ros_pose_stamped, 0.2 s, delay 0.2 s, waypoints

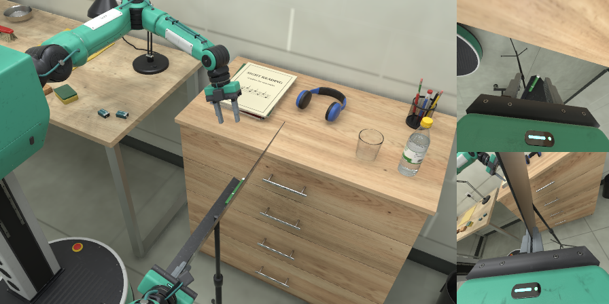R 720 -38 151, -18 87 -47, 94 0 -34, 2. L 529 532 116, 36 -22 -91, 93 20 32, 49. Camera 1061 -453 1015, -35 64 -68, 88 48 0
right_pose: {position: {x: 0.7204, y: -0.0378, z: 0.1514}, orientation: {x: -0.663, y: -0.542, z: -0.241, w: 0.456}}
right_gripper: {position: 0.0019}
left_pose: {position: {x: 0.5291, y: 0.5316, z: 0.1159}, orientation: {x: 0.632, y: 0.745, z: 0.034, w: 0.212}}
left_gripper: {position: 0.0492}

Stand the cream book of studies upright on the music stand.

right_pose: {position: {x: 0.7203, y: -0.0370, z: 0.1513}, orientation: {x: -0.660, y: -0.547, z: -0.240, w: 0.455}}
right_gripper: {position: 0.0000}
left_pose: {position: {x: 0.4887, y: 0.5993, z: 0.1479}, orientation: {x: 0.594, y: 0.769, z: 0.177, w: 0.160}}
left_gripper: {position: 0.0592}
